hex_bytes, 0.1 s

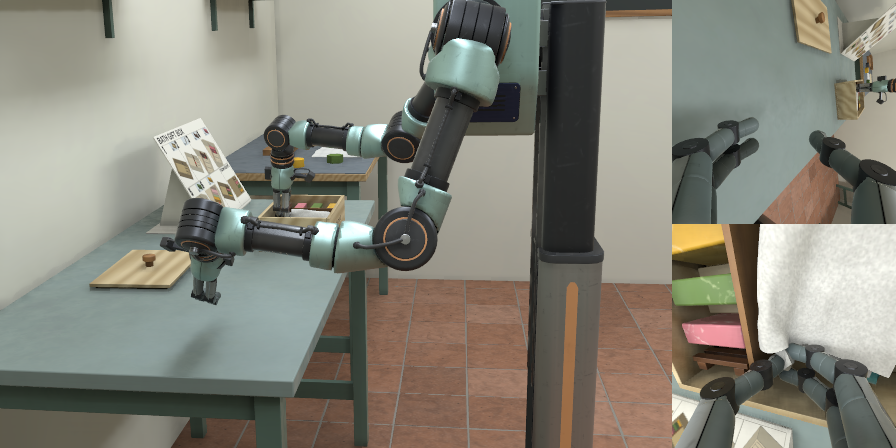R -146 496 2134, -2 95 32, -15 31 -94, 0, tips 0 -7 143, 12 10 146, -12 1 143. L -227 451 1451, -4 60 80, 29 -76 58, 50, tips 0 34 146, 12 -33 147, -12 -33 147. Base. Camera 563, -1 24 97, 100 2 0

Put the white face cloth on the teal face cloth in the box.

8077EB7FD82B80D816FFF8008008008008008008008008008008008008008008009AB800800800800800800800800800800800800
